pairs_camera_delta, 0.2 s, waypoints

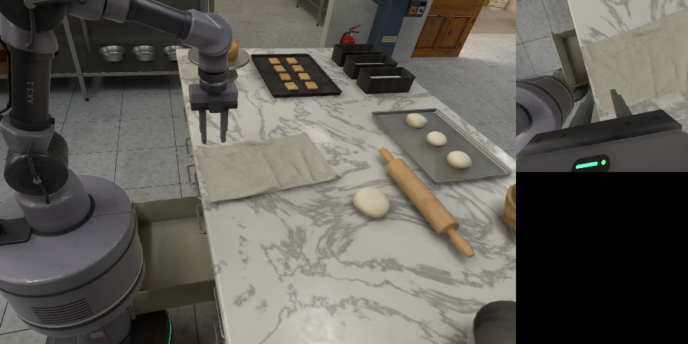R -117 -91 881, -9 75 66, 96 -10 24, 39. Camera 1533, 9 -75 -65

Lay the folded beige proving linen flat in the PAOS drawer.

position x=-4 y=+21 z=+24 rotation rx=-0.1 ry=+0.1 rz=+0.2
